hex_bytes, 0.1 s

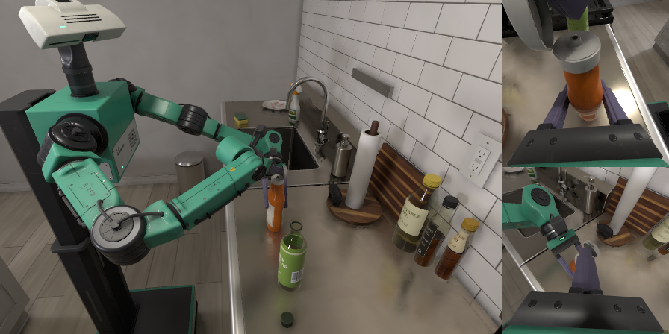R 85 446 710, 54 58 61, 75 0 -66, 0. L 86 574 705, 5 58 -81, -100 0 -6, 50. Camera 1563, 0 52 85, 100 -1 0

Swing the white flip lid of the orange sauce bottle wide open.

84983B83D800800800FFF8008008008008008007FF
